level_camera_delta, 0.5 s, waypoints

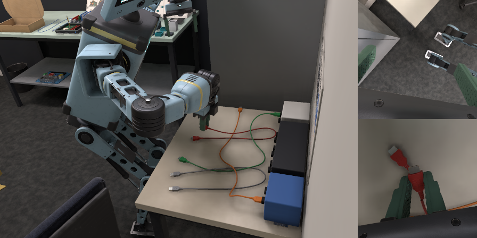R 15 759 1042, -11 99 7, 54 0 84, 19. L -41 496 1394, 6 95 -32, -99 0 -17, 110. Base. Camera 819, -6 56 82, 99 11 0

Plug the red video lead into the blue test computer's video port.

R529492424499580499481 L500500500
